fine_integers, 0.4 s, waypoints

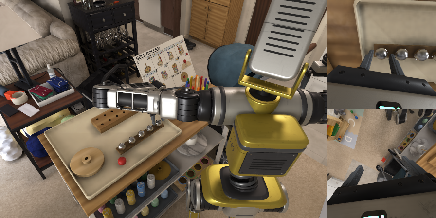R 298 -358 294, 0 0 -100, 0 100 0, 110. L 321 332 49, 0 0 -100, -55 84 0, 45. Base. Camera -483 281 858, 74 2 -67, 3 -100 0
29769,-35835,29394,-2,31414,2,11000,32069,33246,4859,8990,-30095,-14,4472,0,0,0

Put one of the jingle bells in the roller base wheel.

29770,-35835,29394,-1,31415,0,11000,31916,33204,3536,8989,-30106,3,4472,-9,-3,1
